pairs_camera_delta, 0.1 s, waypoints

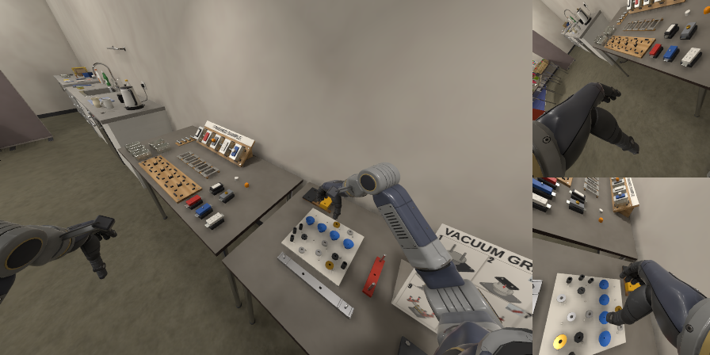R 219 104 636, 1 79 61, -34 -57 75, 76, tips 15 1 124, 21 92 125, 4 92 125, -12 93 122, -28 94 107. L -413 193 459, 0 79 61, 45 55 -71, 96, tips 15 12 123, 21 -106 124, 4 -106 125, -13 -107 122, -28 -104 102. Base. Camera 678, 0 -79 -61

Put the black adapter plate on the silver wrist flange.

R: position x=-1 y=+0 z=-1 rotation rx=+0.1 ry=-0.2 rz=+0.3 grip=+1 thumb thumb_x=+0 thumb_y=+0 thumb_z=-1 index index_x=+0 index_y=+0 index_z=+0 middle middle_x=+0 middle_y=+0 middle_z=+0 ring ring_x=+0 ring_y=+0 ring_z=+0 little little_x=+0 little_y=+0 little_z=+1 | L: position x=-1 y=+1 z=+0 rotation rx=+0.1 ry=+0.2 rz=+0.1 | base forward=+79 left=-11 turn_left=+9.0
